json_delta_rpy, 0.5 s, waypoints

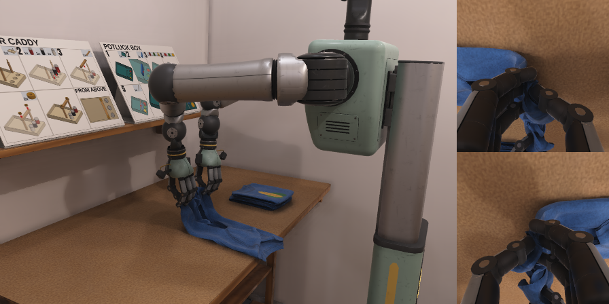R 533 -69 903, -4 10 -99, -99 14 5, 0, tips 0 -5 143, 23 4 145, 0 12 148, -23 5 145. L 545 66 903, -7 -10 -99, 99 -15 -5, 1, tips 0 5 143, 23 -5 145, 0 -14 148, -23 -5 145. Base. Camera -178 1139 1363, 45 -86 -22, -88 -47 4

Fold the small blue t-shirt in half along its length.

{"right": {"position": {"x": -5.6, "y": 0.3, "z": 5.1}, "rotation": {"roll": 0.3, "pitch": -0.6, "yaw": 0.0}, "thumb": {"thumb_x": 0.0, "thumb_y": 4.9, "thumb_z": -2.0}, "index": {"index_x": 0.0, "index_y": -0.6, "index_z": -0.1}, "middle": {"middle_x": 0.0, "middle_y": -9.1, "middle_z": -3.1}, "ring": {"ring_x": 0.0, "ring_y": -1.6, "ring_z": -0.7}}, "left": {"position": {"x": -5.6, "y": 1.0, "z": 5.4}, "rotation": {"roll": -0.2, "pitch": -0.4, "yaw": 0.5}, "grip": 0.00, "thumb": {"thumb_x": 0.0, "thumb_y": -5.1, "thumb_z": -2.2}, "index": {"index_x": 0.0, "index_y": 0.1, "index_z": 0.0}, "middle": {"middle_x": 0.0, "middle_y": 9.9, "middle_z": -3.9}, "ring": {"ring_x": 0.0, "ring_y": 0.4, "ring_z": -0.1}}}
